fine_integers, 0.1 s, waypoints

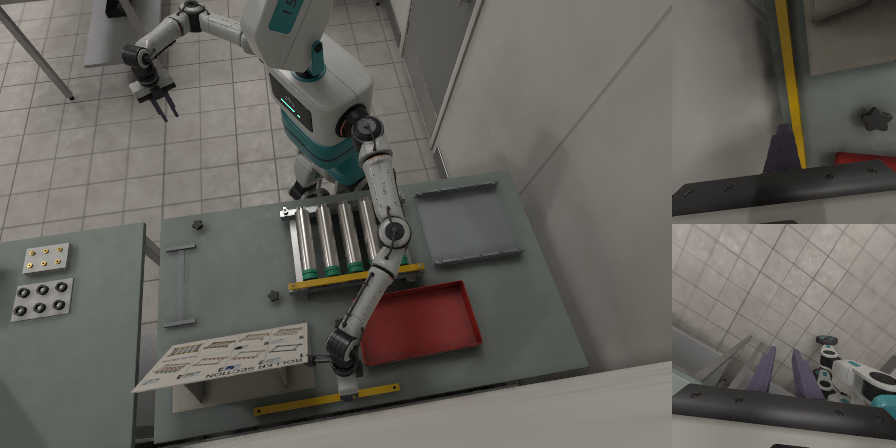R 419 -390 1018, -1 0 -100, -99 11 1, 30. L 529 719 912, 21 35 -91, -47 -78 -41, 0. Base. Camera 579 741 2127, -27 -34 -90, -77 64 -1
41919,-38972,101804,20952,-23339,-66,3003,52947,71869,91177,-26343,7247,-1496,0,0,0,0

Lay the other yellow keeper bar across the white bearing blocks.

41854,-39036,101814,20837,-23448,1,3003,52998,72046,88438,-26409,7252,-1517,0,0,3,2
